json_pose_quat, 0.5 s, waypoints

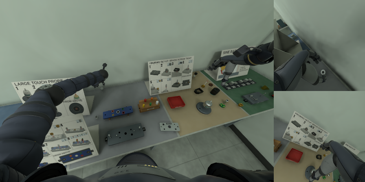R 488 -406 371, 0 0 -100, 100 0 0, 96, tips 15 -12 123, 21 106 124, 4 106 125, -13 107 122, -28 104 102. L 705 331 85, 31 -3 -95, -10 -99 0, 48, tips 15 -15 125, 23 -79 126, 6 -77 125, -10 -40 66, -22 -39 60. Base. Head 0 50. Camera 127 0 675, 64 0 -77, 0 -100 0
{"right": {"position": [0.488, -0.406, 0.371], "rotation": [0.000, -0.707, -0.707, 0.000], "gripper": 0.096, "thumb": [0.015, -0.012, 0.123], "index": [0.021, 0.106, 0.124], "middle": [0.004, 0.106, 0.125], "ring": [-0.013, 0.107, 0.122], "little": [-0.028, 0.104, 0.102]}, "left": {"position": [0.705, 0.331, 0.085], "rotation": [0.009, 0.987, -0.049, 0.156], "gripper": 0.048, "thumb": [0.015, -0.015, 0.125], "index": [0.023, -0.079, 0.126], "middle": [0.006, -0.077, 0.125], "ring": [-0.010, -0.040, 0.066], "little": [-0.022, -0.039, 0.060]}, "base": [0.000, 0.000, 0.000], "head": [-0.001, 0.871]}

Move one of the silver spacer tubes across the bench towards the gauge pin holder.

{"left": {"position": [0.703, 0.331, 0.067], "rotation": [0.008, 0.986, -0.049, 0.157], "gripper": 0.038, "thumb": [0.014, -0.017, 0.124], "index": [0.023, -0.074, 0.126], "middle": [0.006, -0.073, 0.125], "ring": [-0.010, -0.041, 0.066]}}
